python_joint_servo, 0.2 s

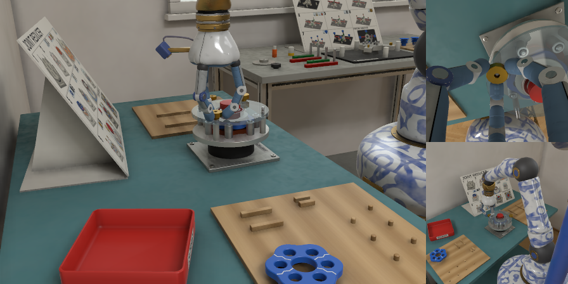R joints 8 20 -6 102 2 58 126, 491 -100 113, 0 0 -100, -78 -63 0, 22, tips 0 -18 147, 16 9 147, -17 10 147. Torso joints 461. Base. Camera 758 666 361, -30 -88 -36, -94 33 -3
arm.servo_j([0.145, 0.346, -0.100, 1.787, 0.040, 1.006, 2.203])
arm.gripper.move(0.022)
arm.move_thumb(0.000, -0.018, 0.147)
arm.move_index(0.016, 0.009, 0.147)
arm.move_middle(-0.017, 0.010, 0.147)
torso.move(0.461)
base.move(0.000, 0.000, 0.000)

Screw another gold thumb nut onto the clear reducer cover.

arm.servo_j([0.151, 0.346, -0.093, 1.786, 0.038, 1.007, 2.165])
arm.gripper.move(0.023)
arm.move_thumb(0.000, -0.020, 0.146)
arm.move_index(0.016, 0.010, 0.146)
arm.move_middle(-0.018, 0.009, 0.146)
